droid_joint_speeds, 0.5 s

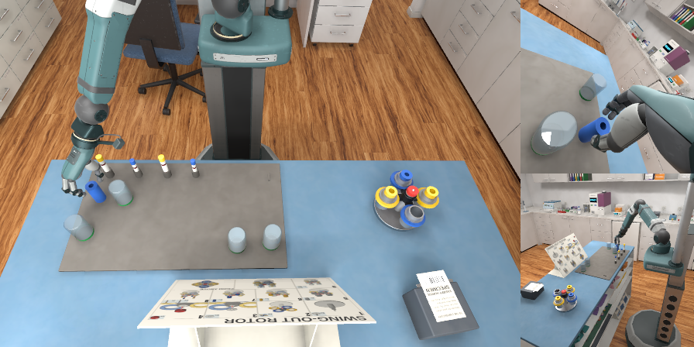R joints 40 51 94 -2 0, 555 -396 87, 0 0 -100, 77 -64 0, 44, tips 15 17 125, 21 76 125, 4 77 125. Torso joints 748. Base. Camera 1039 51 862, -56 5 -83, 2 100 4

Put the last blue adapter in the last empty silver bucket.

[0.00, 0.02, -0.01, -0.01, 0.00, 0.75, 0.000, 0.019, 0.000, 0.000, -0.018, 0.000, 0.000, -0.019, 0.000, 0.000, 0.000, 0.000, 0.000]
